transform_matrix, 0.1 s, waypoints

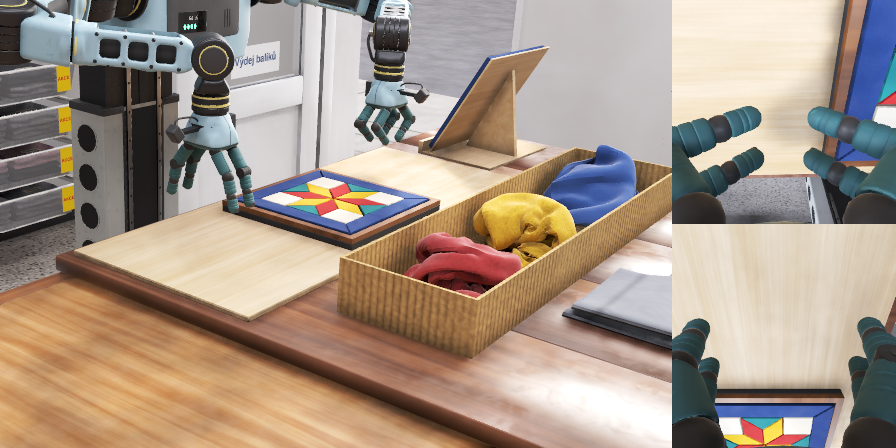R 395 -276 101, 0 0 -100, -100 -2 0, 112, tips 19 -66 131, 19 66 131, -19 66 131, -19 -66 131. L 401 218 89, 1 -2 -100, 0 -100 2, 30, tips 19 23 109, 19 -23 109, -19 -23 109, -19 23 109. Base. Camera 1428 -1368 594, -55 77 -34, 80 60 5
right matrix: 0.022 -1.000 -0.004 0.395 -1.000 -0.022 0.001 -0.276 -0.001 0.004 -1.000 0.101; gripper: 0.112; thumb: 0.019 -0.066 0.131; index: 0.019 0.066 0.131; middle: -0.019 0.066 0.131; ring: -0.019 -0.066 0.131
left matrix: 1.000 -0.004 0.009 0.401 -0.004 -1.000 -0.022 0.218 0.009 0.022 -1.000 0.089; gripper: 0.030; thumb: 0.019 0.023 0.109; index: 0.019 -0.023 0.109; middle: -0.019 -0.023 0.109; ring: -0.019 0.023 0.109
base: 0.000 0.000 0.000

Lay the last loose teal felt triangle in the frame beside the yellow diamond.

right matrix: 0.023 -1.000 -0.018 0.395 -1.000 -0.023 0.000 -0.276 -0.001 0.018 -1.000 0.101
left matrix: 1.000 -0.004 -0.003 0.392 -0.004 -1.000 -0.006 0.293 -0.003 0.006 -1.000 0.092
